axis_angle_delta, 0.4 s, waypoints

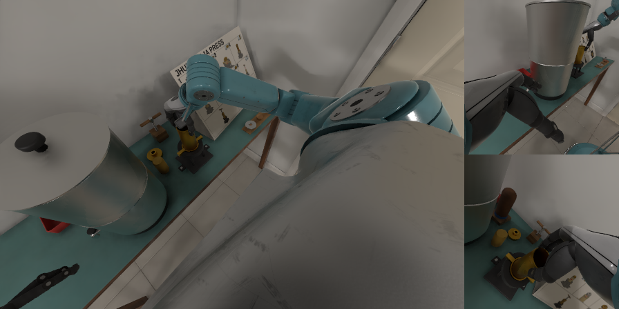R 469 -215 178, -1 1 -100, 99 10 0, 42, tips 15 18 124, 21 74 126, 4 74 125. L 313 205 152, -22 -63 -75, -94 33 0, 96, tips 15 12 123, 21 -106 124, 4 -106 125. Base. Camera 128 -52 570, 35 -40 -85, -76 -65 0

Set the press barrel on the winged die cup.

right position: 0.0 -0.2 -0.1; rotation: -0.01 0.01 -1.00 27.6; gripper: 2.9; thumb: -0.1 0.0 0.0; index: 0.0 0.1 0.0; middle: 0.0 0.1 0.0
left position: 0.0 0.0 0.0
base: 0.0 0.0 0.0
